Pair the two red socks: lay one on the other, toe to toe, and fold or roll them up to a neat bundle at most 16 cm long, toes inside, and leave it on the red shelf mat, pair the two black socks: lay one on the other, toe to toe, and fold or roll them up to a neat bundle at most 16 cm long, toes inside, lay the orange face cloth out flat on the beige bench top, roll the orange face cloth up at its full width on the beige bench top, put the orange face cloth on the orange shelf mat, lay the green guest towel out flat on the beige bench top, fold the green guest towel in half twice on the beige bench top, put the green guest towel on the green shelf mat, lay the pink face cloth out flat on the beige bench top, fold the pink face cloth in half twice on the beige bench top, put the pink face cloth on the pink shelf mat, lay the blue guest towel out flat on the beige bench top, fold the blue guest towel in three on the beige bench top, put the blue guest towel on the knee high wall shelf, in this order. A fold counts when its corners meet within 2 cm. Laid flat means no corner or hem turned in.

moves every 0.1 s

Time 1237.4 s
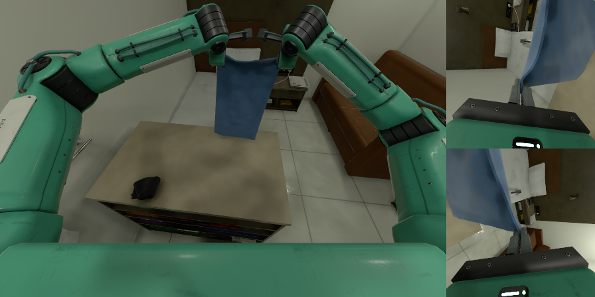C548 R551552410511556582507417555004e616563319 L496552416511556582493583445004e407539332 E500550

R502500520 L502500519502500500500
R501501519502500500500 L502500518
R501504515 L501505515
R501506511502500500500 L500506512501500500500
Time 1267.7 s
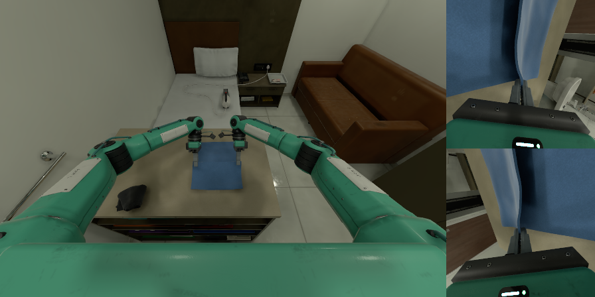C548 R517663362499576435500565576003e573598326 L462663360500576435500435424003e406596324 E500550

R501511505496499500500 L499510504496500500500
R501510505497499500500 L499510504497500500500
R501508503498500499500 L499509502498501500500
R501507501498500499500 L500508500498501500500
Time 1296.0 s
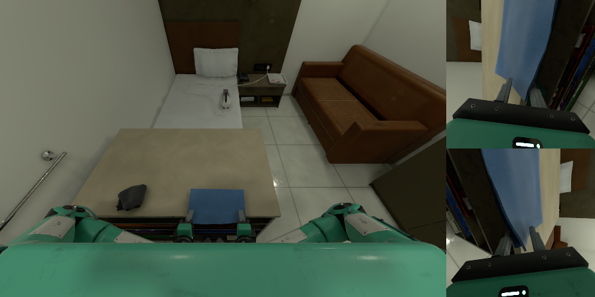C548 R516671301501556583500417556039e603631285 L463671302500556583500583444038e375623281 E500550

R500497497e503503492 L500497497
Re502502494
hold
hold
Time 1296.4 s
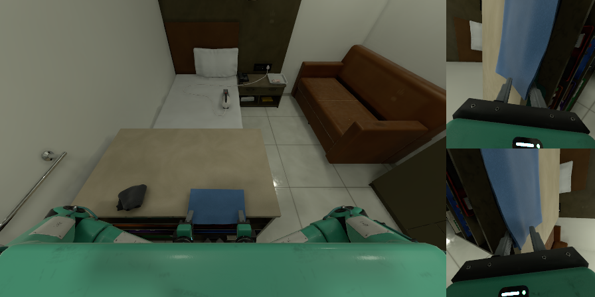C548 R516671301501556583500417556039e604632283 L463671301500556583500583444038e375623280 E500550

R500499499500500500494 L500500499500500500494
Re502502497
R500499498
R501499498e503502494
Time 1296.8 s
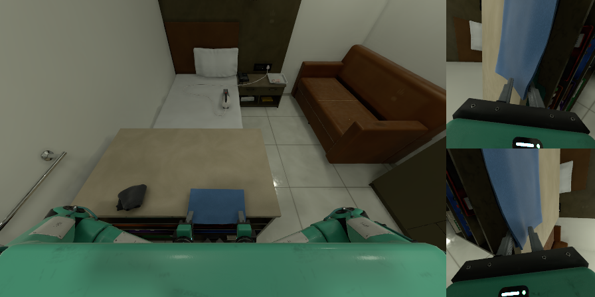C548 R516670301501556583500417556033e604633282 L463671301501556583500583444032e375623280 E500550

L500498499
hold
hold
R500499499500500500494 L500500499500500500494
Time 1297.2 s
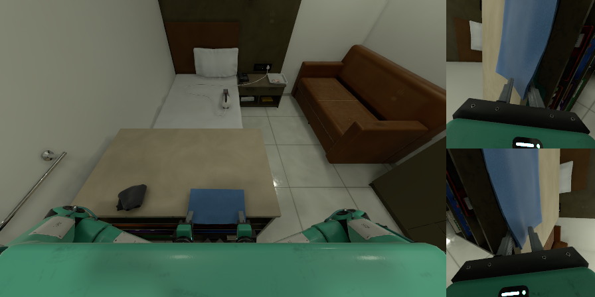C548 R516670301501556583500417556031e604633280 L463670301501556583500583444032e375623280 E500550

hold
L501499499
hold
hold
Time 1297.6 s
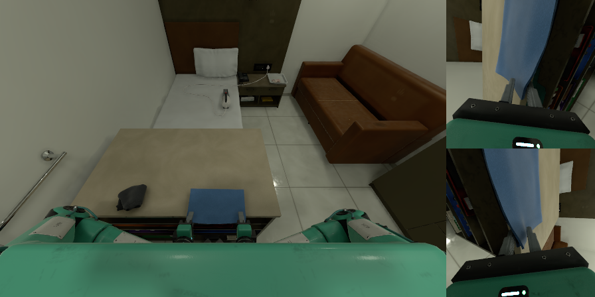C548 R516670301501556583500417556027e604633280 L463670301501556583500583444026e375623280 E500550

R500499499501500500495 L500499499500500501495
L500500498
R501500498 L500500498500500500500
hold
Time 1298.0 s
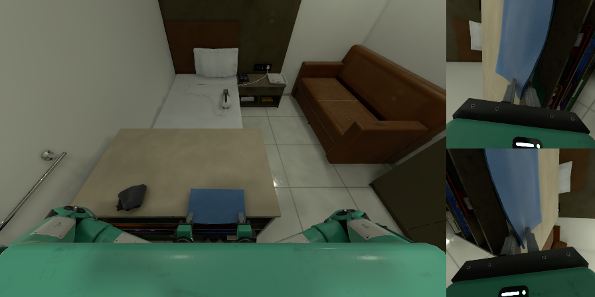C548 R516670300501556583500417556022e604633280 L463671301500556583500583444021e375623280 E500550

R500500499
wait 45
R500500499500500501493 L501499499500500500494
hold
R501500499500500500500 L500500499500500500494
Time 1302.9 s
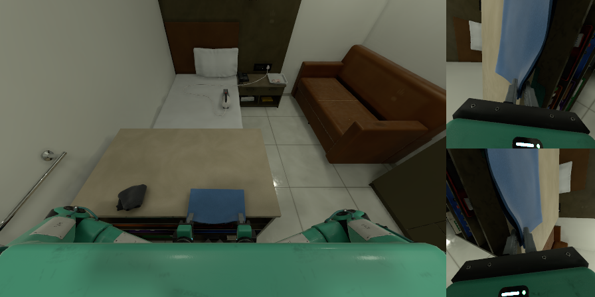C548 R516670300500556583501417556015e604633280 L463671301500556583500583444015e375623280 E500550

hold
hold
R500499499500500500493 L500499499500500500493
hold
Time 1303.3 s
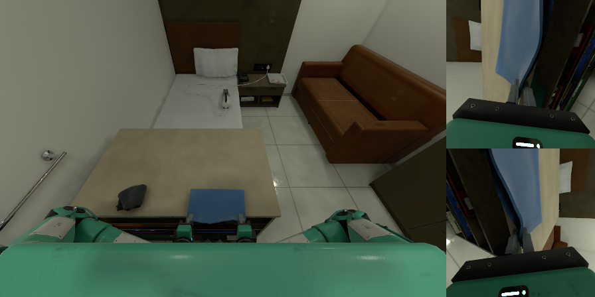C548 R516670300500556583500417556009e605633280 L463671301500556583500583444009e375623280 E500550

R500500499500500500495 L501500499
R500501498500500500495
L500501498
hold
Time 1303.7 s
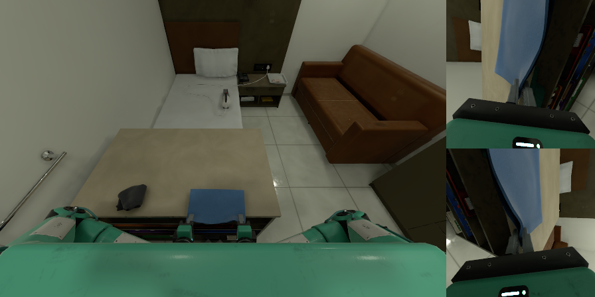C548 R516671300500556583500417556008e604633280 L463671300500556583500583444009e375623280 E500550

hold
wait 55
R501491502496500500500 L500490502496500500500
R501484504493500500500 L500481504493500500500
R501487503495500500500 L500485503495500500500e497492508
